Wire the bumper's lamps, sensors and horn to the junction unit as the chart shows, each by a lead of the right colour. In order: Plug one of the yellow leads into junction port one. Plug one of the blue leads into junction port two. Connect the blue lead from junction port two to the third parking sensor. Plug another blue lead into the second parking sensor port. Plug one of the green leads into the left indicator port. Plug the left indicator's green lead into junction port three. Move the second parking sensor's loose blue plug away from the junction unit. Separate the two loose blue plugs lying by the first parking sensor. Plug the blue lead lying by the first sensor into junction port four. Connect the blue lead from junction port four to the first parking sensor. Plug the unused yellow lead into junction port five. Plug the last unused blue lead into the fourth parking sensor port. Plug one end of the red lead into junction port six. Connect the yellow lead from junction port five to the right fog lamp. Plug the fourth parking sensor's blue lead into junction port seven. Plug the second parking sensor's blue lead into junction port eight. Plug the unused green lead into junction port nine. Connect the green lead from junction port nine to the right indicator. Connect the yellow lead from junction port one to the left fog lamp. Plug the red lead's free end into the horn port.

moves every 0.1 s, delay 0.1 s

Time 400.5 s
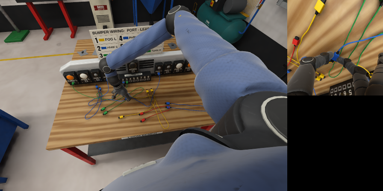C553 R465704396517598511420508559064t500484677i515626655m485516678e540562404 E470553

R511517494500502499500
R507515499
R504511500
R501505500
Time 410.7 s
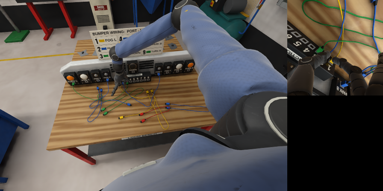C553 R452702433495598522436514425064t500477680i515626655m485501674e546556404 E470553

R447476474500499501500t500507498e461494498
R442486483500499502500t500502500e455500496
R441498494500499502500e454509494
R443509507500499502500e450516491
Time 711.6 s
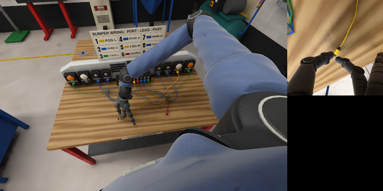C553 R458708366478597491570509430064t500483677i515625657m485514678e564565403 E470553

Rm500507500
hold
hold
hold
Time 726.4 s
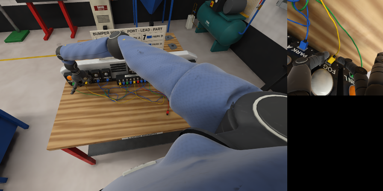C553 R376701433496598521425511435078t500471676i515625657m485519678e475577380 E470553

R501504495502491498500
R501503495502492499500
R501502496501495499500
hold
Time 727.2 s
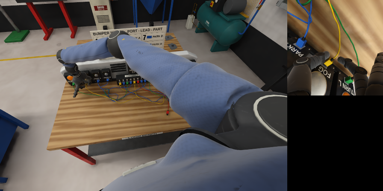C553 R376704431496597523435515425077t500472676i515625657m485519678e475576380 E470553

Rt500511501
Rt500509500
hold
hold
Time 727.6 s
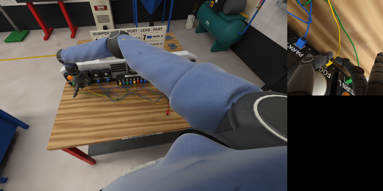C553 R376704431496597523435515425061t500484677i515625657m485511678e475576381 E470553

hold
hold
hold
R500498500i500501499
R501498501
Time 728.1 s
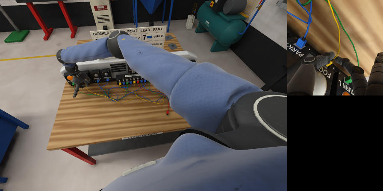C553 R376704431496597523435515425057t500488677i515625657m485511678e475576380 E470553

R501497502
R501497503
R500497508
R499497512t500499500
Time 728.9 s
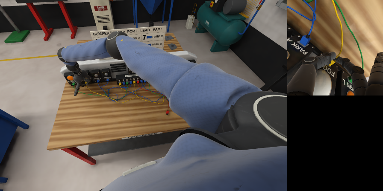C552 R376704436497597522435515425055t500491675i515625657m485512679e473577380 E470553

Rt500483505m500493497
R499497504
R501497498
R503495492
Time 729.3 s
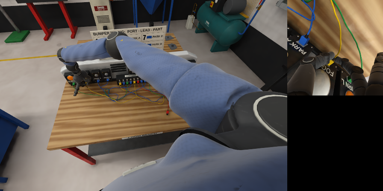C552 R376704435496597523435515425057t500486676i515625657m485508677e473577380 E470553

R505486489t500507499m500504501
R509476488m500507502
R526478492t500512497m500507502
R545490495t500503499m500502501e543490524
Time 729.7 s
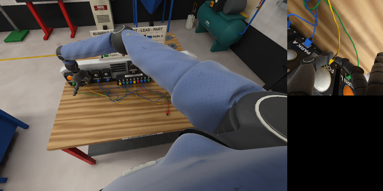C553 R380697431496597524435515425059t500487677i515625657m485512678e480573384 E470553

R558499498499500500500m500498500
R562501500
R564504500
R563504499e559497517
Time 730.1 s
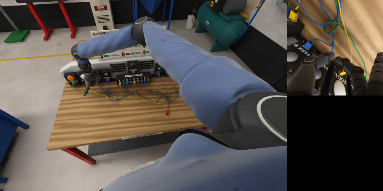C553 R404697431496597524435515425057t500488677i515625657m485511679e503569395 E470553

R563503499
R563502498498500499500
R563502499
R560503500e554498505
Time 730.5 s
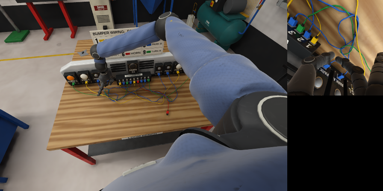C553 R430698431496597523435515425057t500488677i515625657m485511678e529567402 E470553

R548508504e540501502
R533513508e523505500
R515518510
R502519511
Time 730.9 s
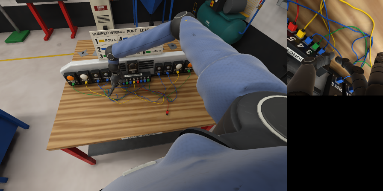C553 R448703434496598522435514425057t500488677i515625657m485511678e546567403 E470553

R498517509
R498511507
R499505506
R499500507
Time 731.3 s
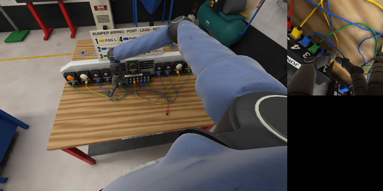C553 R448710437497598521435514425055t500490676i515625657m485511678e545571403 E470553

R498499506t500495502
Rt500489505
Rt500483506m500499499
Rt500478508
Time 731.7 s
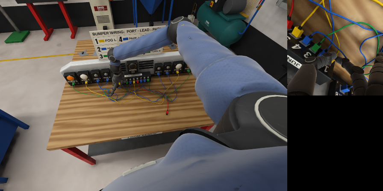C552 R448710439496598521435514425052t500493674i515625657m485511679e544571403 E470553

Rt500474508
R499499504t500473508
R500498499t500473507
R503495495
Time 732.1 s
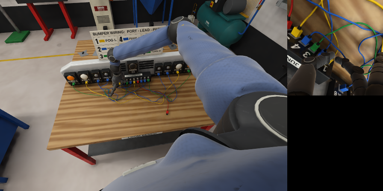C552 R448709439496598521435514425058t500487677i515625657m485510678e544571404 E470553

R511491496t500484504
R521488499t500498500
R524494503t500508497
R519505504t500516493
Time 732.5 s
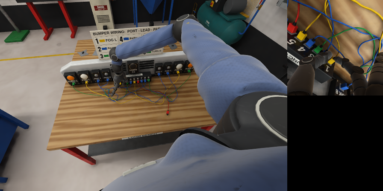C553 R453706436496598522435514425065t500480679i515625657m485510678e550569403 E470553

R509510504t500521491
R501509505t500509497e494506499
R496504507t500497502e491502500
R497500507t500487507
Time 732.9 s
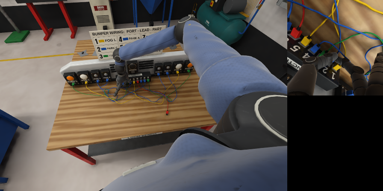C553 R456711439496598521435514425048t500497672i515625657m485510678e552571402 E470553

R499499505t500480509
Rt500474510m500500501
Rt500469510m500499501
R499500506t500471508
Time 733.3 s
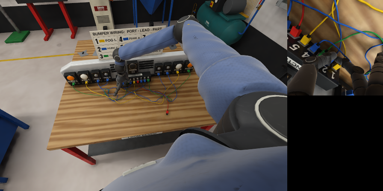C552 R455711440496598521436514425052t500493675i515625657m485511678e551571404 E470553

Rt500474506
Rt500477504m500500499
R500500507t500479503
R501500503t500480504
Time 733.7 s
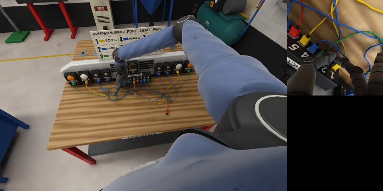C552 R455711440497598521435514425054t500490674i515625657m485510678e550571404 E470553

R501499501t500480507
R501499501t500483508
Rt500491507
R502500503t500497506
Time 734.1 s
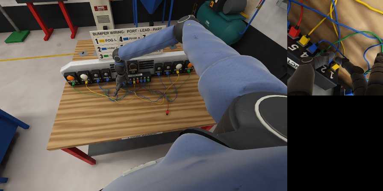C553 R455710439496598521435514425058t500486675i515625657m485510678e551571403 E470553

Rt500499505
Rt500498504
Rt500495503
Rt500487505m500502500
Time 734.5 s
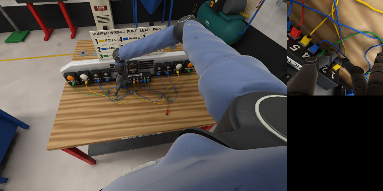C553 R456710439496598522435514425052t500493677i515625657m485510678e551570403 E470553

Rt500480505
Rt500475505
Rt500476505
R501501503t500475504
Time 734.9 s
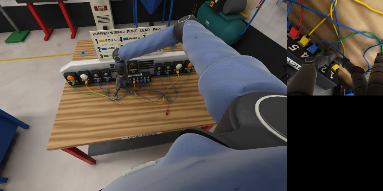C552 R455710439496598521435514425058t500487678i515625657m485512678e552570403 E470553

Rt500476504
Rt500478505
Rt500484505
Rt500489505
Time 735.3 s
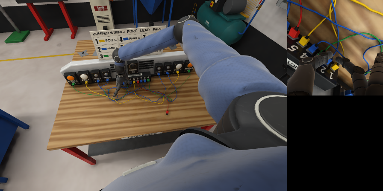C552 R455711439496598521435514425065t500481679i515625657m485512678e551571404 E470553

Rt500494505
Rt500498504
Rt500500502
Rt500500501
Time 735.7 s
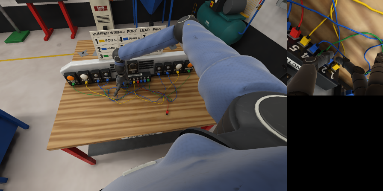C552 R456710439497598522435514425060t500486681i515625657m485512678e551571403 E470553

Rt500497499
Rt500494497
R499499502t500490497
R499499504t500489498
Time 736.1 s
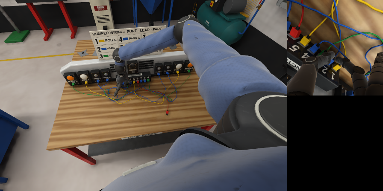C553 R456711439497598522435514425058t500488677i515625657m485512678e551571403 E470553

R499499506t500486502
Rt500484506
Rt500492506
Rt500499505
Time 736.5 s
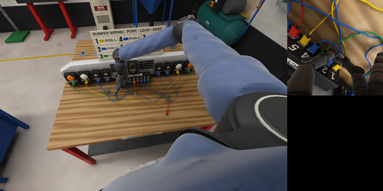C552 R456711440497598521435514425059t500487674i515625657m485512678e551571403 E470553

Rt500503504
R499498500t500503504
R499495493t500498505
R504491490t500490505
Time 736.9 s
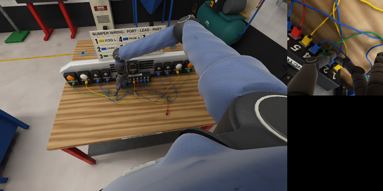C553 R456711440497598522435514425054t500492678i515625657m485513678e551571403 E470553

R513486492t500485504
R519487497t500490500
R521497502t500495497
R516507504t500492497
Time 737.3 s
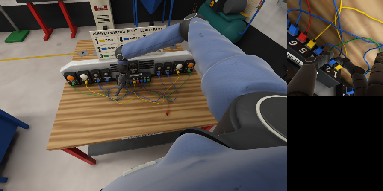C553 R462707438496597522435514425065t500481681i515625657m485513678e558568403 E470553

R507512505t500504495
R500509506t500506497
R498505508t500508498e493503500
R499500507t500506501e495501500
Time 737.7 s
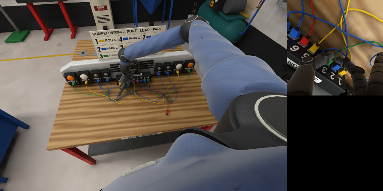C553 R464711440496598521435514425058t500488675i515625657m485513678e559570402 E470553

R499499505t500500504e497501500
Rt500493506
Rt500484508m500497500
Rt500476507m500496499
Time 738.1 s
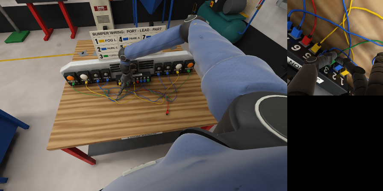C553 R464711442496598522435514425053t500494676i515625657m485514678e558570403 E470553

R498499499t500475506m500495499
R500496494t500480504
R506491492t500483501m500501500
R515486496t500488498
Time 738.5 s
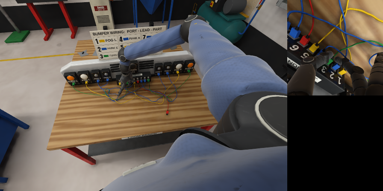C553 R464710440496598522435514425064t500480680i515625657m485510678e559570403 E470553

R521487500t500496496
R521497502t500502497
R515507503t500509499m500501500
R505510504t500509501
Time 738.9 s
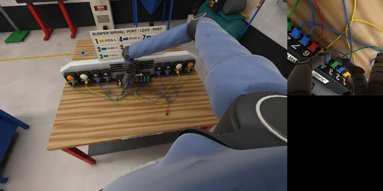C553 R472708440496598522435514425067t500478675i515625657m485512678e567567402 E470553

R499508506
R497504507t500503502
R498500507t500500503
Rt500494505
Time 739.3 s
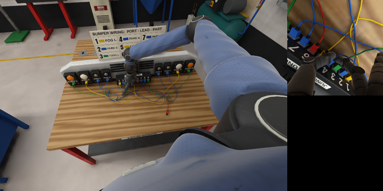C553 R472711442497598521435514425055t500491675i515625657m485513678e566570402 E470553

Rt500487506
Rt500481506m500497500
R498499503t500477505m500496499
Rt500480504m500495499
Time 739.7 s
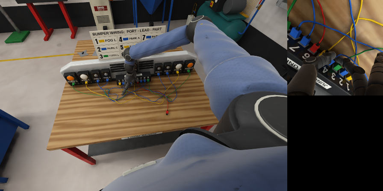C552 R472711443497598521435514425056t500490677i515625657m485513678e566570402 E470553

Rt500482502m500499499
Rt500482501m500501500
Rt500483502m500503500
Rt500484504
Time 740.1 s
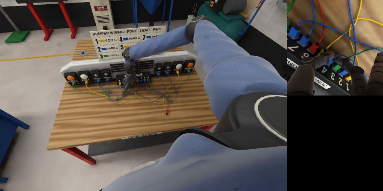C553 R472712443497598521435514425059t500486674i515625657m485511678e566570402 E470553

Rt500486507
Rt500492506
R501496501t500498506e497497501
R501495495t500498505
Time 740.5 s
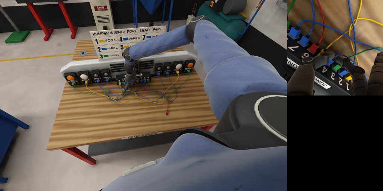C552 R472711443497598521435514425059t500487676i515625657m485513678e566570402 E470553

R505491491500500500500t500497505
R514485493t500497502
R519486498t500499498
R519497502t500500496
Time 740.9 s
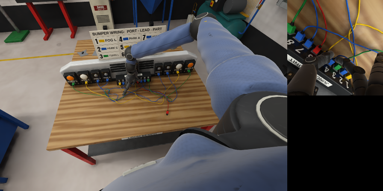C553 R476707440496598522435514425062t500485680i515625657m485514678e570567401 E470553

R514507503t500501495m500499500
R506511504t500501498
R499508506
R497503507t500500501
